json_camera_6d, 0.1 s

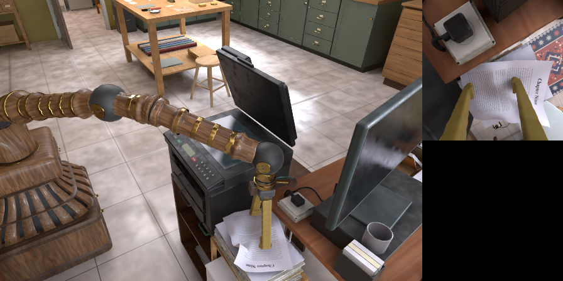R 174 310 1054, 3 81 59, 13 58 -81, 120. Camera 1585, -3 -81 -59
{"arm": {"position": [0.174, 0.310, 1.054], "rotation": [0.991, -0.098, 0.086, 0.127, 0.579, -0.805], "gripper": 0.120}}

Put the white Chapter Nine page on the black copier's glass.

{"arm": {"position": [0.172, 0.317, 1.053], "rotation": [1.000, -0.022, -0.020, -0.004, 0.587, -0.810], "gripper": 0.120}}
